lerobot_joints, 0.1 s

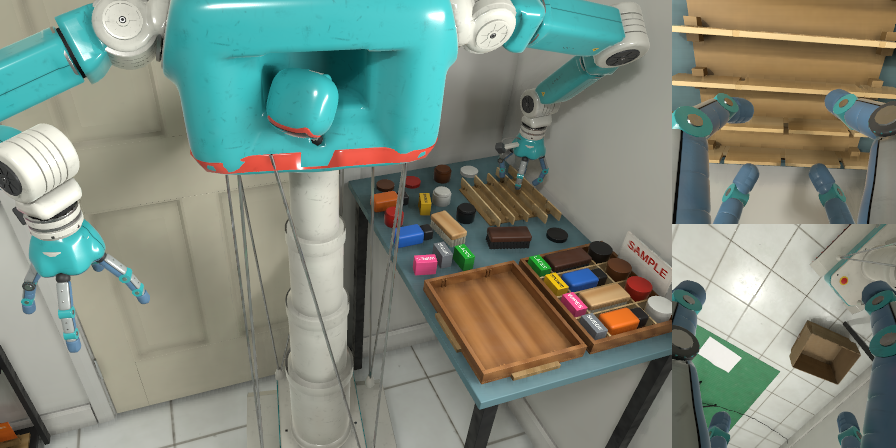R joints 37 70 -35 125 -100 98 146, 354 -333 331, 0 0 -100, 0 100 0, 126, tips 0 -73 123, 72 0 123, 0 72 123, -72 0 123. L joints -20 79 -112 87 -80 -40 -135, -245 557 72, -1 -1 -100, -51 -86 2, 68, tips 0 45 124, 37 0 124, 0 -37 124, -37 0 124. Torso joints 656. Base. Camera 918 -69 864, -79 10 -61, 12 99 0
{"right_j1.pos": 36.8, "right_j2.pos": 70.4, "right_j3.pos": -35.2, "right_j4.pos": 125.3, "right_j5.pos": -99.9, "right_j6.pos": 98.2, "right_j7.pos": 145.8, "right_grip.pos": 100, "right_thumb_x.pos": 0.0, "right_thumb_y.pos": -72.6, "right_thumb_z.pos": 123.2, "right_index_x.pos": 72.4, "right_index_y.pos": 0.0, "right_index_z.pos": 123.3, "right_middle_x.pos": 0.0, "right_middle_y.pos": 72.4, "right_middle_z.pos": 123.3, "right_ring_x.pos": -72.4, "right_ring_y.pos": 0.0, "right_ring_z.pos": 123.3, "left_j1.pos": -20.1, "left_j2.pos": 79.4, "left_j3.pos": -111.7, "left_j4.pos": 86.9, "left_j5.pos": -80.4, "left_j6.pos": -40.5, "left_j7.pos": -135.3, "left_grip.pos": 54, "left_thumb_x.pos": 0.0, "left_thumb_y.pos": 45.3, "left_thumb_z.pos": 123.6, "left_index_x.pos": 36.5, "left_index_y.pos": 0.0, "left_index_z.pos": 123.6, "left_middle_x.pos": 0.0, "left_middle_y.pos": -36.5, "left_middle_z.pos": 123.6, "left_ring_x.pos": -36.5, "left_ring_y.pos": 0.0, "left_ring_z.pos": 123.6, "t1.pos": 656.5, "forward.pos": 0.0, "left.pos": 0.0, "turn_left.pos": 0.0}

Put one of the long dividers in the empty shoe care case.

{"right_j1.pos": 36.8, "right_j2.pos": 70.4, "right_j3.pos": -35.2, "right_j4.pos": 125.3, "right_j5.pos": -100.0, "right_j6.pos": 98.2, "right_j7.pos": 145.8, "right_grip.pos": 100, "right_thumb_x.pos": 0.0, "right_thumb_y.pos": -72.5, "right_thumb_z.pos": 123.2, "right_index_x.pos": 72.3, "right_index_y.pos": 0.0, "right_index_z.pos": 123.3, "right_middle_x.pos": 0.0, "right_middle_y.pos": 72.3, "right_middle_z.pos": 123.3, "right_ring_x.pos": -72.3, "right_ring_y.pos": 0.0, "right_ring_z.pos": 123.3, "left_j1.pos": -21.0, "left_j2.pos": 78.4, "left_j3.pos": -112.4, "left_j4.pos": 83.4, "left_j5.pos": -83.1, "left_j6.pos": -41.5, "left_j7.pos": -136.1, "left_grip.pos": 39, "left_thumb_x.pos": 0.0, "left_thumb_y.pos": 34.3, "left_thumb_z.pos": 123.6, "left_index_x.pos": 23.5, "left_index_y.pos": 0.0, "left_index_z.pos": 123.6, "left_middle_x.pos": 0.0, "left_middle_y.pos": -23.5, "left_middle_z.pos": 123.6, "left_ring_x.pos": -23.6, "left_ring_y.pos": 0.0, "left_ring_z.pos": 123.6, "t1.pos": 656.5, "forward.pos": 0.0, "left.pos": 0.0, "turn_left.pos": 0.0}
